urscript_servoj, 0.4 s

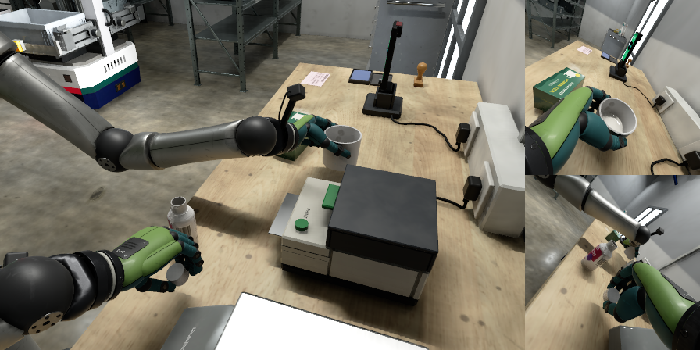R joints 69 28 -85 91 90 -29 -35, 551 79 53, 23 32 -92, 8 93 35, 22, tips 15 29 124, 20 65 125, 4 65 125, -12 60 121, -27 62 109. L joints 38 13 -3 70 -44 -70 131, 729 478 92, 83 30 -47, 34 -94 0, 70, tips 15 -8 126, 21 -93 126, 4 -93 125, -13 -91 121, -27 -93 108. Camera 804 -209 502, -28 75 -59, 94 34 -1
servoj([1.2051, 0.4814, -1.4766, 1.5934, 1.5774, -0.5141, -0.6171]) # right
rq_move(197) # right
set_thumb([0.015, 0.029, 0.124]) # right
set_index([0.020, 0.065, 0.125]) # right
set_middle([0.004, 0.065, 0.125]) # right
set_ring([-0.012, 0.060, 0.121]) # right
set_little([-0.027, 0.062, 0.109]) # right
servoj([0.6666, 0.2300, -0.0468, 1.2274, -0.7743, -1.2165, 2.2943]) # left
rq_move(70) # left
set_thumb([0.015, -0.008, 0.126]) # left
set_index([0.021, -0.093, 0.126]) # left
set_middle([0.004, -0.093, 0.125]) # left
set_ring([-0.013, -0.091, 0.121]) # left
set_little([-0.027, -0.093, 0.108]) # left

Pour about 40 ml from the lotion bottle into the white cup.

rq_move(238) # right
set_thumb([0.018, 0.057, 0.112]) # right
set_index([0.020, 0.043, 0.117]) # right
set_middle([0.004, 0.058, 0.122]) # right
set_ring([-0.013, 0.060, 0.121]) # right
servoj([0.6690, 0.2295, -0.0427, 1.2488, -0.7693, -1.2315, 2.2725]) # left
rq_move(110) # left
set_thumb([0.019, -0.049, 0.118]) # left
set_index([0.020, -0.065, 0.124]) # left
set_middle([0.004, -0.083, 0.125]) # left
set_ring([-0.012, -0.087, 0.122]) # left
